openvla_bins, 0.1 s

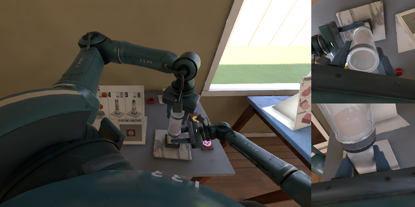R 86 157 519, -94 20 29, 9 -67 74, 40. L 82 57 427, 0 74 67, -85 -35 39, 51. Base. Head 43 42. Camera 538, 0 -74 -67

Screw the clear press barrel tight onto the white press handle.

128 128 128 128 128 128 78 128 128 128 128 155 152 109 128 128 128 128 128
